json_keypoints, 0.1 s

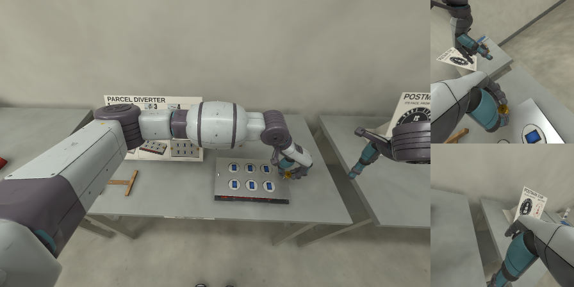R 491 -505 167, 0 -1 -100, 72 -70 0, 85, tips 21 -14 152, 22 129 153, 8 54 93. L 478 -270 96, 0 0 -100, 2 100 0, 20, tips 22 -38 153, 34 -78 154, 9 -78 154. Base. Head 3 50. Camera 144 3 661, 64 3 -77, 4 -100 0
{"right": {"points": [491.4, -504.4, 287.1, 453.3, -468.6, 166.9, 528.5, -542.1, 167.2], "thumb": [21.4, -13.8, 151.8], "index": [21.8, 129.1, 153.0], "middle": [8.2, 54.4, 92.7]}, "left": {"points": [478.5, -269.8, 216.3, 478.2, -250.1, 96.2, 477.6, -290.3, 96.4], "thumb": [21.5, -37.6, 152.7], "index": [33.5, -78.3, 154.3], "middle": [9.4, -78.4, 154.0]}, "base": [0.0, 0.0, 0.000], "head": [0.045, 0.873]}

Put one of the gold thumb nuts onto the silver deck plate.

{"right": {"points": [491.6, -503.8, 287.3, 453.5, -468.1, 167.2, 528.8, -541.6, 167.5], "thumb": [21.2, -13.5, 151.9], "index": [21.8, 129.2, 153.0], "middle": [8.2, 54.4, 92.6]}, "left": {"points": [481.4, -268.6, 212.3, 481.1, -256.5, 92.2, 480.7, -281.6, 92.3], "thumb": [22.6, -51.8, 148.7], "index": [32.6, -70.2, 152.2], "middle": [9.2, -72.2, 151.8]}, "base": [0.0, 0.1, 0.000]}
